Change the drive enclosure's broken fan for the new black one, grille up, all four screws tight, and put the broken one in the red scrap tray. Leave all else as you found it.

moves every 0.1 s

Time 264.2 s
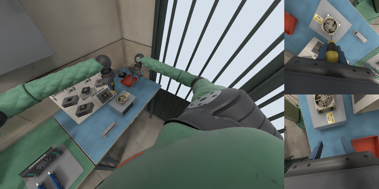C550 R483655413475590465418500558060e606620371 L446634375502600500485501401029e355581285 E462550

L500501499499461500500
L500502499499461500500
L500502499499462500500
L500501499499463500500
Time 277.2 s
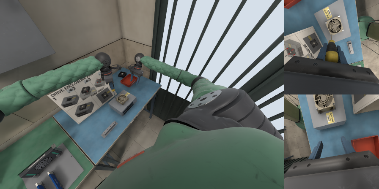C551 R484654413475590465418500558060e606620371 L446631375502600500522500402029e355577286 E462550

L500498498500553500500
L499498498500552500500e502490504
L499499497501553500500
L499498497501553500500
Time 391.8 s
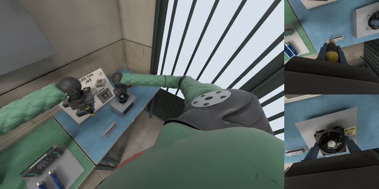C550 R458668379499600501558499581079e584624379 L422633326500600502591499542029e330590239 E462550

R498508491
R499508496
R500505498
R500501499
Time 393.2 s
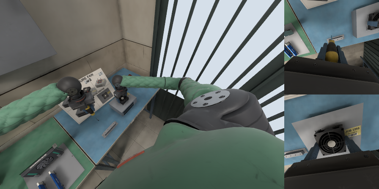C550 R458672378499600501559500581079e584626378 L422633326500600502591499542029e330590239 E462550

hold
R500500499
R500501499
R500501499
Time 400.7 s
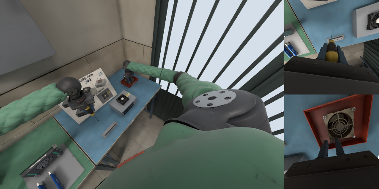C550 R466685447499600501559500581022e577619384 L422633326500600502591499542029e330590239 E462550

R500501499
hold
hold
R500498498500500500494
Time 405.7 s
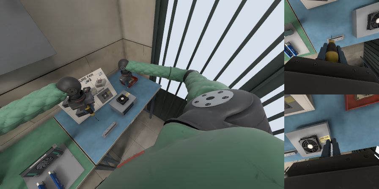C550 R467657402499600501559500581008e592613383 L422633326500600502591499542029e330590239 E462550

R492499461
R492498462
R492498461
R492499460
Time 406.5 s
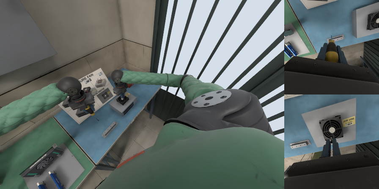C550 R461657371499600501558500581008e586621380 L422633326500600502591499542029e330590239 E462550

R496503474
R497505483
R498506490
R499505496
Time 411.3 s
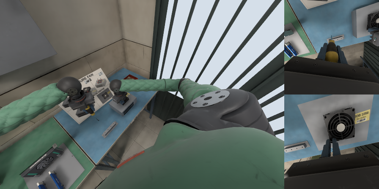C550 R460669365502600506558494581008e583627377 L422633326500600502591499542029e331590239 E462550

hold
hold
R500498498500500500514
hold
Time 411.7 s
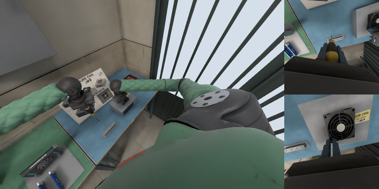C550 R460669365502600506558494581008e583627377 L422633326500600502591499542029e330590239 E462550

hold
hold
hold
R500496499
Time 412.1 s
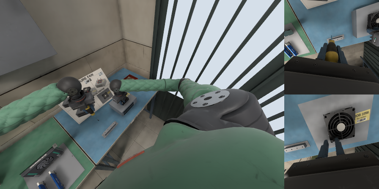C550 R460669365502600506558494581022e583627377 L422633326500600502591499542029e330590240 E462550

R500492499
R500487501
R501484505
R504488515
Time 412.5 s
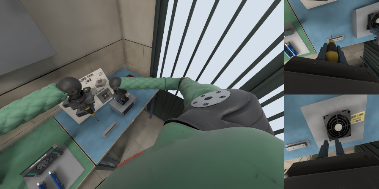C550 R460664367502600506558494581022e583626379 L422633326500600502591499542029e331590240 E462550

R507494525
R509498534499501500500
R509499538
R509501541499500501500
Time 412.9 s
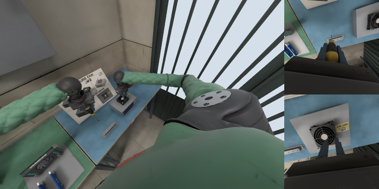C550 R464664382502600504558495581022e588621380 L422633326500600502591499542029e330590239 E462550

R509500540
R510500541499500501500
R510500540
R510499540500500501500
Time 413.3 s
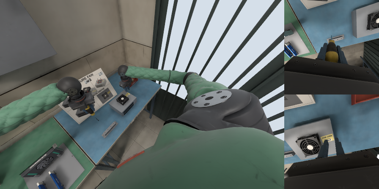C550 R468665400501600502558498581022e592616381 L422633326500600502591499542029e330590239 E462550

R511499541500500501500
R511500540499500501500
R510501541
R507503539
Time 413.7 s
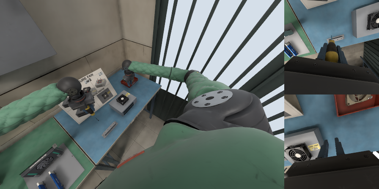C550 R472665419500600501558499581022e594613382 L422633326500600502591499542029e330590239 E462550

R505506540
R503508539
R503509539
R504510540
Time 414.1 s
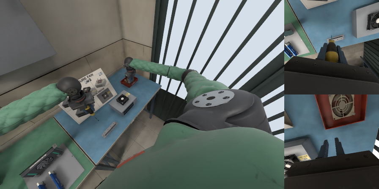C550 R474670436500600501558500581022e590613384 L422633326500600502591499542029e330590239 E462550

R504510540e480500507
R504509540
R503509539
R503508534
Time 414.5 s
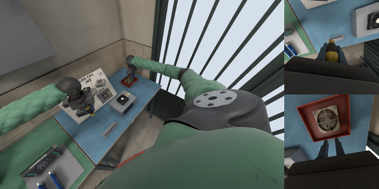C550 R475675454500600501558500581022e584612386 L422633325500600502591499542029e330590239 E462550

R503509529
R501511519
R500512509
R500509503
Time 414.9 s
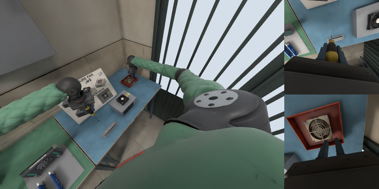C550 R476680461500600501558499581022e579613386 L422633325500600502591499542029e330590238 E462550

R501506499
hold
hold
R499498499
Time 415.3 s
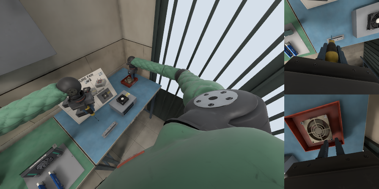C550 R476682461500600501558499581022e579614386 L422633325500600502591499542029e330590239 E462550

hold
hold
hold
R501499499
R501501499
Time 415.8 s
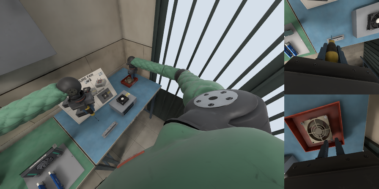C550 R476682461500600501558499581022e579614386 L422633325500600502591499542029e330590239 E462550

R501503499
R500504499
R500505499
R500504499
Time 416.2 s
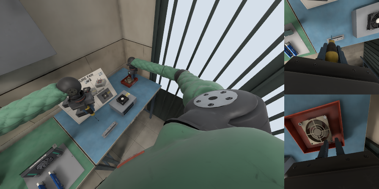C550 R476684462500600501558499581022e578615386 L422633325500600502591499542029e330590239 E462550

R501502498
R500500498
hold
R500498499500501500494
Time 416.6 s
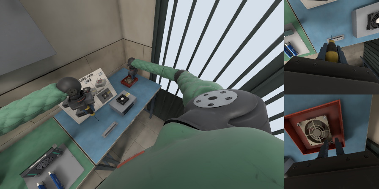C550 R476686462500600501558499581022e578616386 L422633325500600502591499542029e330590239 E462550

hold
R500498498500500500494
R500498498
R500498498500500500497
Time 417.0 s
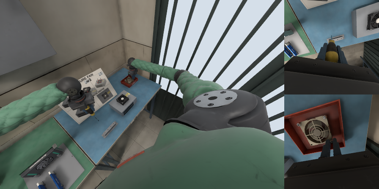C550 R476686462500600501559499581010e578616386 L422633325500600502591499542029e330590239 E462550

hold
R500498499500500500497
hold
hold
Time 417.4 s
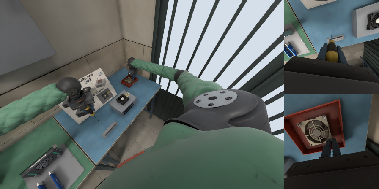C550 R476686462500600501559499581008e578616386 L422633325500600502591499542029e330590239 E462550

hold
R500497498
R500496498
R500494499
R500492499
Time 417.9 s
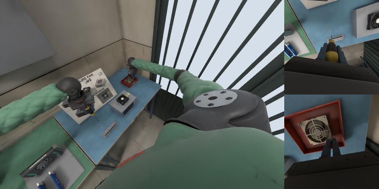C550 R476685462500600501559499581008e578615386 L422633325500600502591499542029e330590239 E462550

R500491499
R501490499
R500489499
R500488499
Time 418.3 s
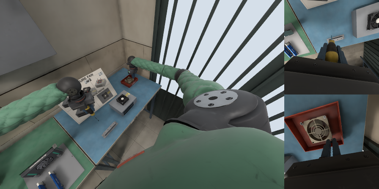C550 R476681462500600501559499581008e579614386 L422633325500600502591499542029e330590239 E462550

R499489498
R500489498
R500488499
R500488499
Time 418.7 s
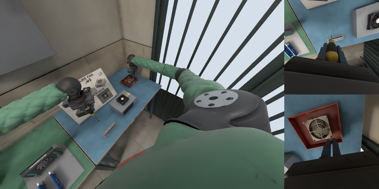C550 R476677462500600501559499581008e579613387 L422633325500600502591499542029e330590239 E462550

R499490499
R500491499
hold
R500497498
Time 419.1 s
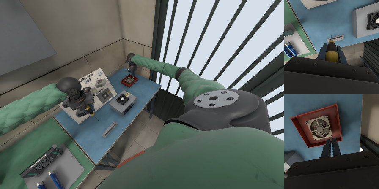C550 R476675462500600501559499581008e580612387 L422633325500600502591499542029e330590239 E462550

hold
hold
R500497496
R499495493
R497493488
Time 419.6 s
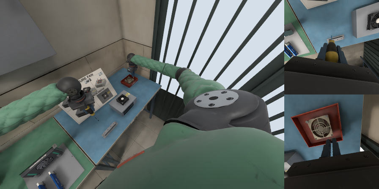C550 R476674461500600501559499581008e580612387 L422633325500600502591499542029e330590238 E462550

R496491483
R494489477e499499501
R493486472
R491485468
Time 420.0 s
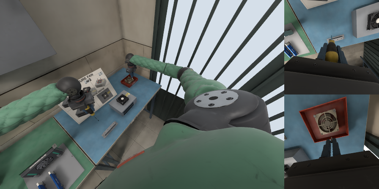C550 R474670452500600501559499581008e583611387 L422633325500600502591499542029e330590239 E462550

R490485464
R491484465
R491484465
R490484465499499501500
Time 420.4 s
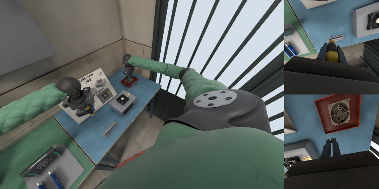C550 R470664438500600501559499581008e586611386 L422633326500600502591499542029e330590239 E462550

R490484464
R490485464
R489486463
R488489463
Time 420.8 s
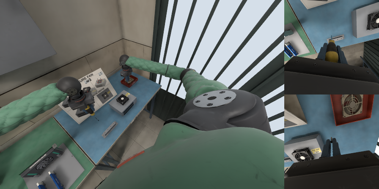C550 R466658423499600501558500581008e587612385 L422633326500600502591499542029e330590239 E462550

R487492463
R486496464
R485498463
R485499463
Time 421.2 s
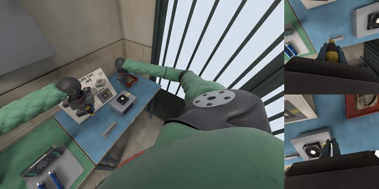C550 R460657408499600501558500581008e584615384 L422633326500600502591499542029e330590239 E462550

R485500462e483510499
R485499463
R484498463
R484499463
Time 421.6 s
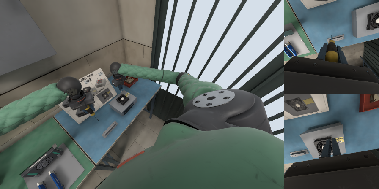C550 R453657392499600501558500581008e579620384 L422633326500600502591499542029e330590239 E462550

R484500463
R486500467
R488501471
R492503478
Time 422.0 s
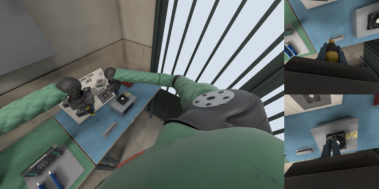C550 R447658379499600501558500581008e572625382 L422633326500600502591499542029e331590239 E462550

R495505485
R497506492
R499505496
R500502499
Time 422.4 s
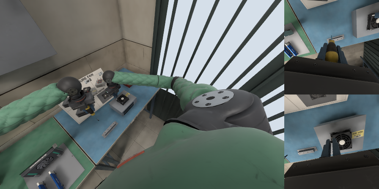C550 R446661375499600500558500581008e571627381 L422633326500600502591499542029e331590240 E462550

R500500499
hold
hold
R500499499501500499500
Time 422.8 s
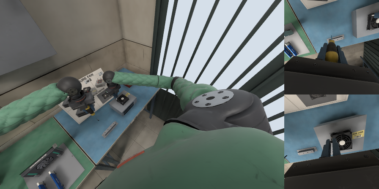C550 R446661375499600500558500581008e571627381 L422633326500600502591499542029e331590239 E462550

R500499499502500499500
R499499499502500499500
hold
R500498499501500499500
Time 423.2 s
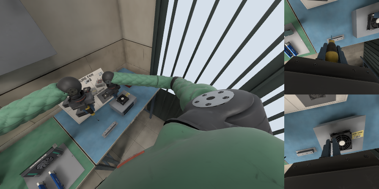C550 R446661375500600503558498581008e570627381 L422633326500600502591499542029e331590240 E462550

hold
hold
R500499499
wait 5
R500498499
hold
hold
R500499498
R500500498
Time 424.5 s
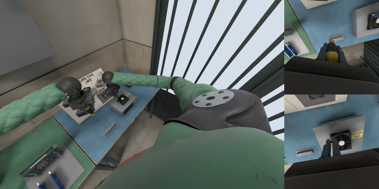C550 R446662375501600503558497581008e570627381 L422633326500600502591499542029e331590239 E462550

hold
R499499499
R499500499
R500500499
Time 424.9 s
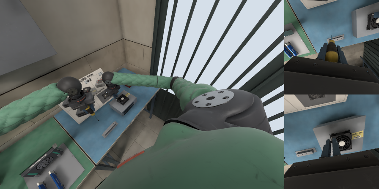C550 R446662375501600503558497581008e570627381 L422633326500600502591499542029e331590239 E462550

R501501499
R500501498
R500502498
R500502499
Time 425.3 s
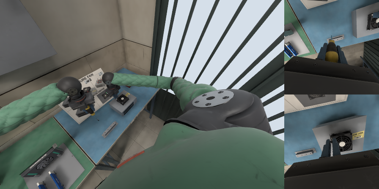C550 R446663375501600503558497581008e570627381 L422633326500600502591499542029e331590239 E462550

R500503499
R500503498
R500503498
R500503498
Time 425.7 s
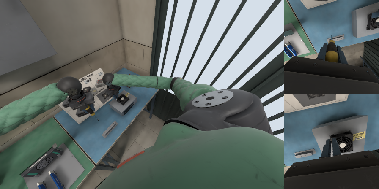C550 R446665375501600503558497581008e570628380 L422633326500600502591499542029e331590239 E462550

R501503498
R501503499
R500503499
R499503499
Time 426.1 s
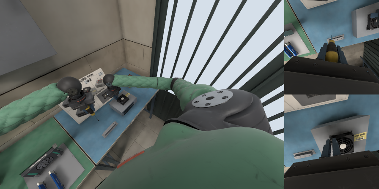C550 R446667375501600503558497581008e570628380 L422633326500600502591499542029e331590240 E462550

R500503499
R500502499
hold
R500498499
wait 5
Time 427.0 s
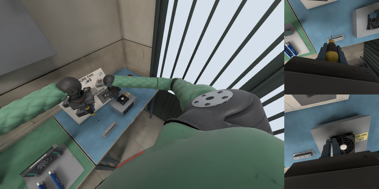C550 R446668375501600503558497581008e571629380 L422633326500600502591499542029e331590240 E462550

R500498499500500500514
hold
hold
hold
hold
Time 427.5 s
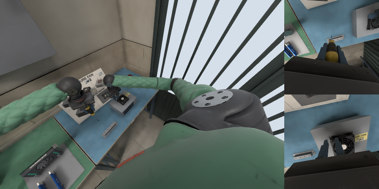C550 R446668375501600503558497581022e570629380 L422633326500600502591499542029e331590239 E462550

R500496498
R500492499
R501487501
R503484504
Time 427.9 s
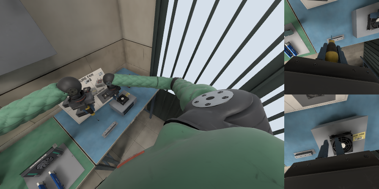C550 R446665376501600503558497581022e570628380 L422633326500600502591499542029e331590239 E462550

R507487513
R512493525
R515498533
R517501537500501501500
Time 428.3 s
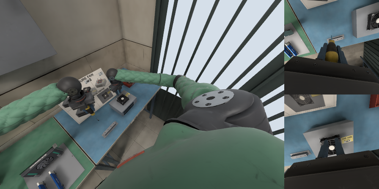C550 R451663388501600503558497581022e575624382 L422633326500600502591499542029e331590240 E462550

R517501538
R518501537499500500500
R517500537
R518501537500500501500
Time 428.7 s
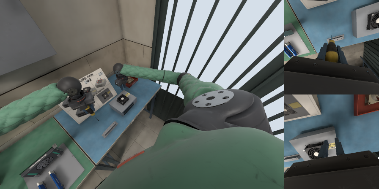C550 R458664405500600501558499581022e582619383 L422633326500600502591499542029e330590239 E462550

R517500537
R518500538
R515500538500500500500
R511502538
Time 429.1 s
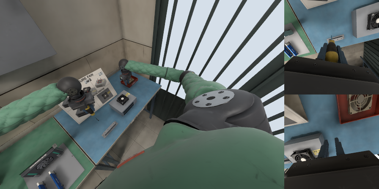C550 R465665421499600501558500581022e587615384 L422633326500600502591499542029e330590239 E462550

R501505536
R490508535e473501508
R483510535
R482510536
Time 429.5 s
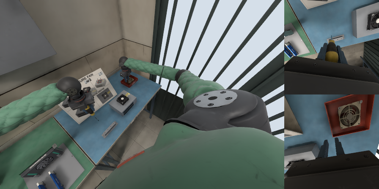C550 R461669438499600500558500581022e579615386 L422633326500600502591499542029e330590239 E462550

R482511536
R483511535
R483511534
R485510530
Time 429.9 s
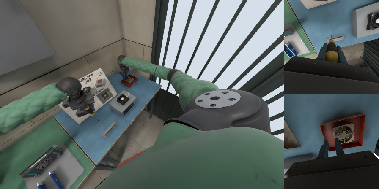C550 R454675453499600500558500581022e566616388 L422633325500600502591499542029e331590239 E462550

R489511521
R493513511
R497511503
R500508499
